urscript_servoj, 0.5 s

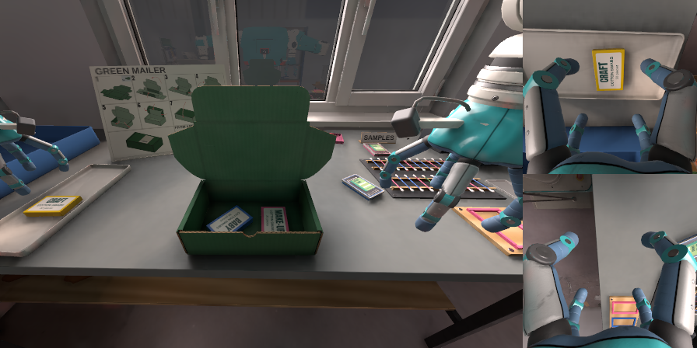R joints 50 59 -54 130 74 -96 122, 340 -235 877, 0 -1 -100, 70 -72 1, 97, tips 0 -55 123, 55 0 123, 0 55 123, -55 0 123. L joints 45 75 -53 89 83 -78 65, 453 480 834, 0 0 -100, -73 -69 0, 95, tips 0 54 123, 54 0 123, 0 -54 123, -55 0 123. Torso joints 433. Base. Head 0 35. Camera 165 0 1042, 82 0 -57, 0 -100 0
servoj([0.8812, 1.0333, -0.9423, 2.2655, 1.2942, -1.6748, 2.1219]) # right
rq_move(59) # right
set_thumb([0.000, -0.055, 0.123]) # right
set_index([0.055, 0.000, 0.123]) # right
set_middle([0.000, 0.055, 0.123]) # right
set_ring([-0.055, 0.000, 0.123]) # right
servoj([0.7785, 1.3164, -0.9286, 1.5499, 1.4570, -1.3549, 1.1379]) # left
rq_move(63) # left
set_thumb([0.000, 0.054, 0.123]) # left
set_index([0.054, 0.000, 0.123]) # left
set_middle([0.000, -0.054, 0.123]) # left
set_ring([-0.055, 0.000, 0.123]) # left
set_torso([0.433])
set_base([0.000, 0.000, 0.0000])
set_head([-0.0009, 0.6106])

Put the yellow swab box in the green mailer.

servoj([0.8824, 1.0343, -0.9409, 2.2666, 1.2964, -1.6757, 2.1225]) # right
rq_move(58) # right
set_thumb([0.000, -0.056, 0.123]) # right
set_index([0.056, 0.000, 0.123]) # right
set_middle([0.000, 0.056, 0.123]) # right
set_ring([-0.056, 0.000, 0.123]) # right
servoj([0.7412, 1.2326, -0.9957, 1.4547, 1.4057, -1.2494, 1.1687]) # left
rq_move(62) # left
